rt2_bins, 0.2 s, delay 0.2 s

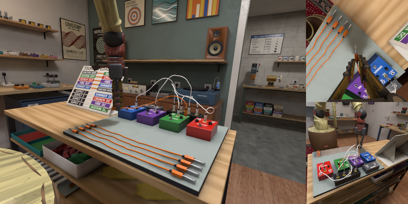R 577 291 95, 6 0 -100, 70 71 4, 12. Camera 120 -207 253, 81 55 -20, 57 -82 4

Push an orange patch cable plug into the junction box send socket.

0 164 119 143 115 95 149 242
